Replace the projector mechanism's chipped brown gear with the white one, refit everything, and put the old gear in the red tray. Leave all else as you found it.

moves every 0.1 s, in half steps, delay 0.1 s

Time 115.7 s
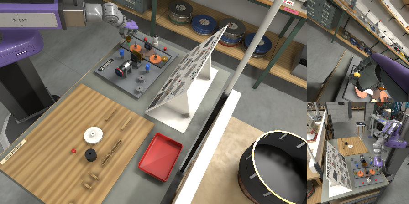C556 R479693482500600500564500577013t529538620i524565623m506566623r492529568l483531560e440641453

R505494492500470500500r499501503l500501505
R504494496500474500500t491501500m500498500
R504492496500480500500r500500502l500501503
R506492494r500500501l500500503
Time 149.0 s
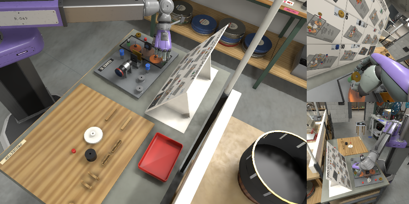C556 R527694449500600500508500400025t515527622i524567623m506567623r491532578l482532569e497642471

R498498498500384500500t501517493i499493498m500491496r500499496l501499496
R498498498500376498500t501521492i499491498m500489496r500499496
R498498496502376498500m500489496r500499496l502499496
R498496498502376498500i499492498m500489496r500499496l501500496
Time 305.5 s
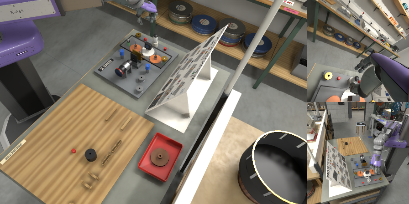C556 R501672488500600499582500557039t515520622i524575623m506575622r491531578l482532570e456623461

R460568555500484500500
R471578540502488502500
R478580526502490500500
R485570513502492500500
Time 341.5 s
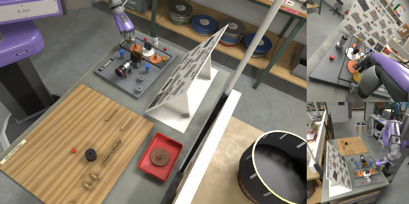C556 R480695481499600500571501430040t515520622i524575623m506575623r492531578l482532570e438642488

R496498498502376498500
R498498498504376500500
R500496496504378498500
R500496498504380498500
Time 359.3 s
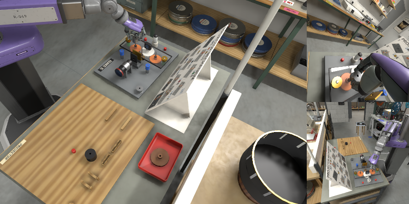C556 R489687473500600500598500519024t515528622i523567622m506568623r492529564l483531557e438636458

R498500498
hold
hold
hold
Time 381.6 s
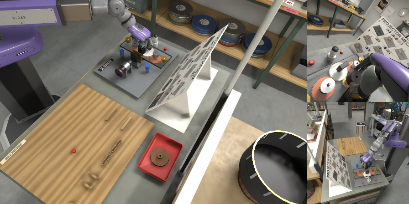C556 R499686458500600500598500479034t515521622i524569623m506570623r492529567l484531558e446636455

R498516498t500505499i499497499r499501503l500500505
Ri500497500r499501504l500500505
Rt501509499
Rt501513497i499495499m500496499r500500498l501500500
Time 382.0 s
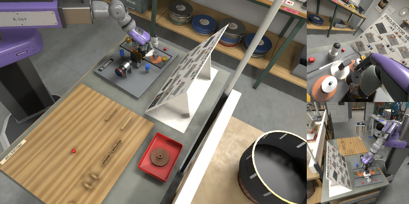C556 R499690458500600500598500479035t515520622i524569623m506570623r492530570l483531562e446639455

Rt501510498i499495499r500499496l501500498
Rt501506499i499497500m500497500r500500497
R498500500t500502500i500499500m500499500r500500501l500500501
R500502500t500499500i501500500m500500499
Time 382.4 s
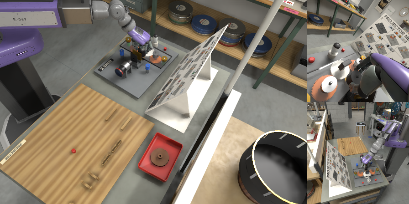C556 R499690458500600500598500479034t515521622i524569623m506570623r492529569l483531561e446639455

Ri500501500m500501500l500500502
Rt500499500i500501500m500501500
R498498498t500499500i500502500m500502500
R496492498500498500500t500497500i500503500m500503500
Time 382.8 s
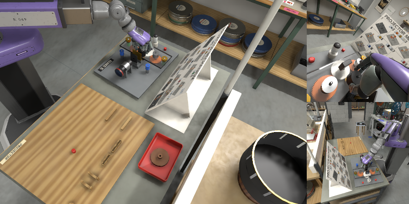C556 R499691458500600500598500479038t515518622i524571623m506572623r492530571l482531562e446639455

R496470500500494500500t500494500i500508500m500507500r500501502l500500502
R496444504500488500500t500494500i500510500m500508500r500501503
R499420516500478500500t500497500l500501502
R502408530500468500500t500503500i499492500m500496500r499501505l500502507
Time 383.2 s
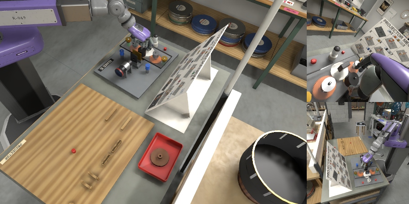C556 R499684459500600500599500484052t515513622i524580623m506579623r492530573l482531564e446635455

R506418546500460500500t500508500i499493500m500491500
R508438556500458500500t500510500m500489500
R509462562502458500500t500510500i500497500m500495500
R507480566502460500500t500507500i500495500m500497500
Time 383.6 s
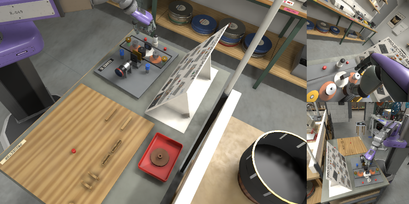C556 R500670468500600499599500510036t515521622i523573623m506570623r491532578l482532570e448623456

R509496567502460500500t500498499i500494499m500497499
R511508565502460500500t500503498i500493499m500495499r500499497l501500499
R511526563502460500500t500502500i500499500m500499500r500500499l500500501
R509542560502460500500m500501500
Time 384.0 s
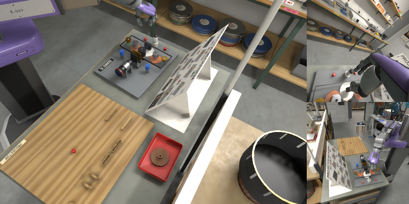C556 R502669481500600499593500537026t515525621i523566623m506566622r491531578l482532569e452621461

R508568548502464500500
R507588534502470500500t500501500
R502598522500476500500
R499594514500482500500
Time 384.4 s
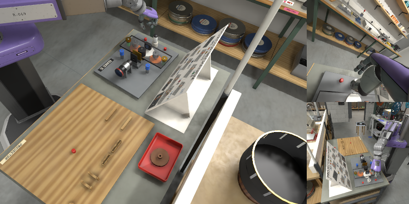C556 R504683490500600500582500557026t515527622i523568623m506568622r491532578l482532570e458631465

R497572508502490500500
R498548502502494500500
R498522498
R498508498
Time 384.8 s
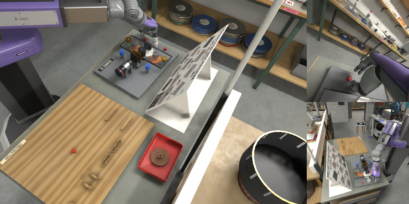C556 R504696492500600500578500563026t515527622i523568623m506568622r491532578l482532570e460644465

hold
hold
hold
R490506503l501501501
R485514507t500502500i500496500m500499500
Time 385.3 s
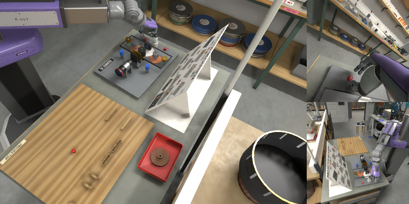C556 R504697492500600500578500563026t515527622i523568623m506568622r491532578l482532570e460645465

R484524505t500505500i500493499m500496500
R492526499i500493499
R496518496t500505500m500496500
Rt500504500m500496500
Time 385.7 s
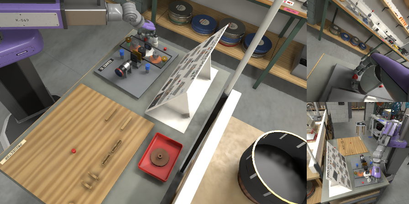C556 R502702493500600500578500563016t515531622i523561622m506564622r491532579l482532570e458648466

Rt500502499i500501500m500499500
Rt500506498i500499500m500498499r500499497l500499498
Rt501510496i499496499m500496498r500499496l501499496
R500496498t500508497l502499496
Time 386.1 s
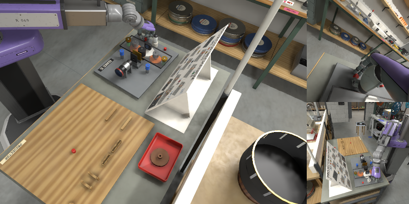C556 R502702492500600500578500563010t516536621i523560622m506562622r491532577l482532569e458649466

R500482500t500504499i500498500m500497499r500499496l502500496
R498470500r500499496l501500496
R498460500r500499496l501499496
R498462500t500505499i500497499m500496499r500499496l501499496
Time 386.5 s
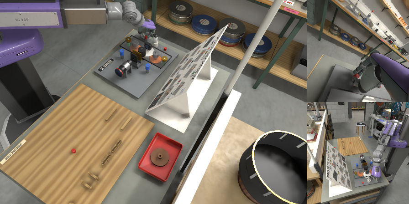C556 R502698493500600500578500563008t516537621i523559622m506562622r491530573l483531563e458646466

R500474500m500495499r500499496l501500496
R498488500
Rt500506498r500499496
R498498500
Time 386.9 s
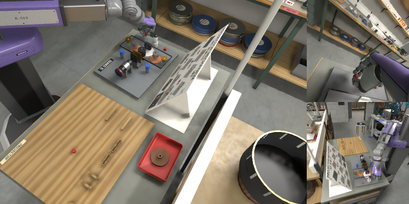C556 R502694493500600500578500563008t516537621i524558622m506561623r491529569l484531559e458642466

Rr500500496l500500499
R498488498500502500500
R498466496500506500500
R503440484500512500500r500500497
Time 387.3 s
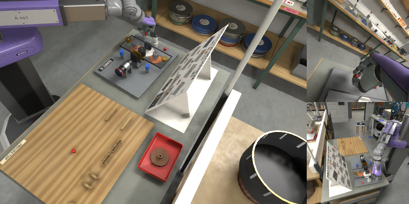C556 R502693493500600500578500562008t516537621i524558622m506561623r492529566l484531557e458642466

R515418461500520500500
R525420432500528500500
R533440407500532500500
R538468393500534500500t500507497m500495498r500500497
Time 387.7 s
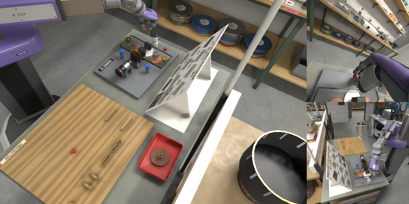C556 R505679484500600500587500550008t516537621i524558622m506561623r492529566l483531557e458631462

R545486386500534500500t500509497
R546504390498532500500t501509496i499497499m500494497
R539524405498530498500
R525538432498526498500
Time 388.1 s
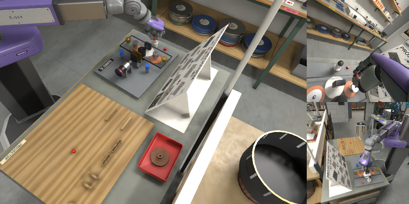C556 R513677463499600500595501530007t516538621i524558622m506561622r492529565l483531556e462628449

R511540461498518498500t500509497
R503532482498510500500
R498518494
R496508498500502500500t499505499i500498500m499496499
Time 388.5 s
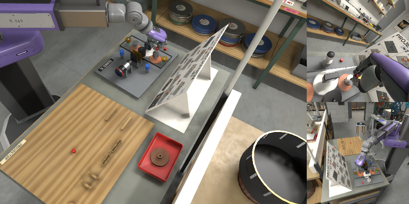C556 R516684455500600500598500519007t516538621i523558622m506561622r492529565l483531556e464634444

R494502500t499505498
R496500500
R496500500t500506498m500495498
Rt500504499m500496499r500501499l500500502
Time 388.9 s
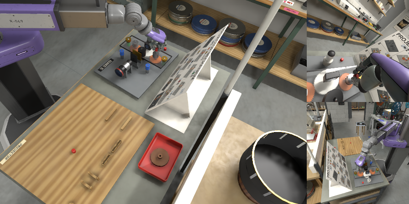C556 R515685456500600500598500519007t516537621i524558622m506561623r492529565l483531556e463635444

R498500498t500503500i499500500r500501501l500500504
Rm500497499r500501502l500500505
Rt500503499r500500503l500500505
Rt499502499m501498499r500500503l500500505
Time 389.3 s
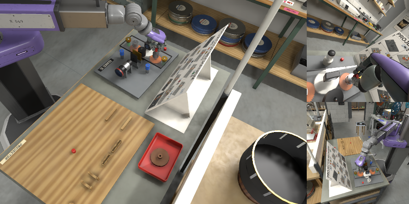C556 R515686456500600500598500519008t516536622i523559622m506560623r492530567l483531560e463635444

Ri501500500r499500503l500501505
R498502500t499501499m500499499r499501503l500501504
R498506498r500501503l500501504
R498506498m500499500
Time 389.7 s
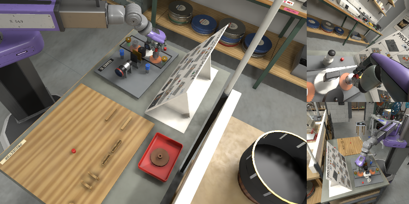C556 R515686456500600500598500519009t515536622i524559622m506561623r491530572l482531565e463635444

R500504496t500501500r500500501l501500503
R498504498t500503500m500498500
R498504498l501500501
R496506500t501502499
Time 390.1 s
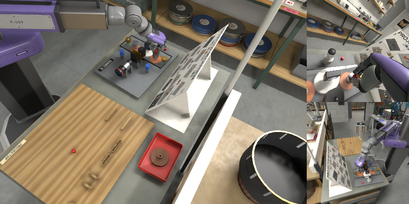C556 R515687455500600500598500519009t515536622i524559622m506561623r492531575l482531567e463636444

R498508500
hold
Rt499501500
Rm500499499r499500500l500501501
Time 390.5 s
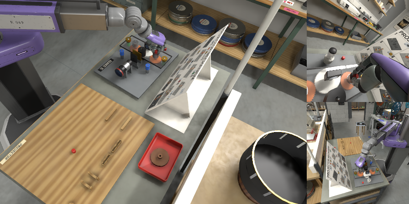C556 R515689455500600500598500519009t516536621i524559622m506561623r492531575l482531567e463638444

hold
Rt500501500
R498500498m500499500
R498502498t500500499m500500501r501500500l501500500
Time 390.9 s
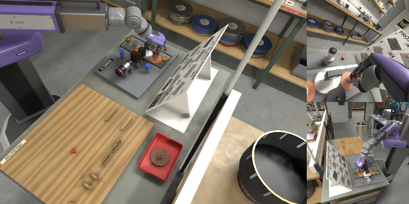C556 R515689455500600500598500519009t516536622i524559622m506561623r491531575l482532568e463638444

Rt500499500i500501500
R498502500m500501500
Rt500498500i500502500m500501499
Rt500498500m500502499
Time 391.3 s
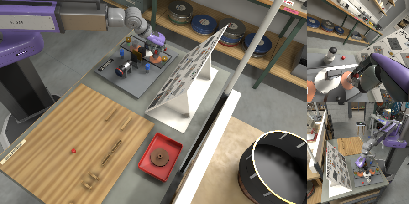C556 R515689456500600500598500519011t516535622i524560622m506562623r492531576l482532567e463638444

R498496500t500496500i500504501m500503500
R498492500i500504501r499500501l500500502
R498486498m500501500r499500502
R500480498l500501502
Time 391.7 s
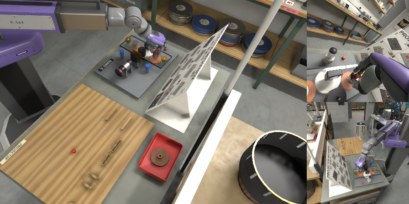C556 R515689456500600500598500519018t515531622i524564623m506565623r491531576l482532568e463638444

R502478498t500504500i499495499m500496500l500501502
R502478498i499493499m500495500
R500482496t499504500m500495500
Rt499504500m500495500
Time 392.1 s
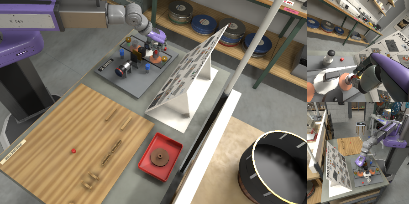C556 R515685455500600500598500519011t516534622i523560622m506561623r491531578l482532570e464635444

Ri500498499m500496500
R498500498t500503500
R498504498t501509497i500496499m500495498r500500498l501500500
R496508498t501500500i500506502m500499500r500501500l501500501
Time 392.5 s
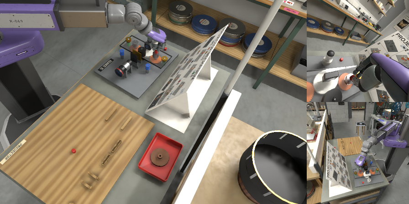C556 R515685455500600500598500519003t515538622i523557621m506556623r491531578l482532570e464634444

R496510500t500499501i500503501m500501500r501500500
R498508502i500501500r501500500
R500508502t501507497i500495499m500496498r500499499l501500500
R498506500t501508497i500496499m500496498r500499497l500500498
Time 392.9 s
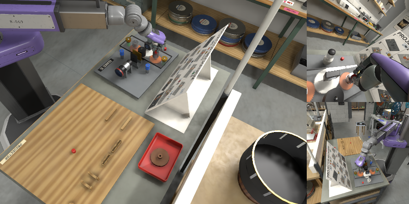C556 R515687455500600500598500519003t515539622i523558622m506556622r492532579l482532570e463636444

R498508498t501506498i500499500r500499496l501500497
R498510500t500505498m499495499r500499496
R498510500i499499500r500499496l501500497
R498510500r500499496
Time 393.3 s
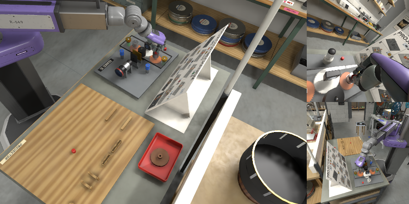C556 R515687455500600500598500519001t515540621i524557622m506555623r492530575l483532567e463637444

hold
Rr500500497l501500499
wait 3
R500506500t501503499m500498499
R500502502t500501500i500501500m500501500r500500501l500500501
R500498502t500499500r500500501l500500501
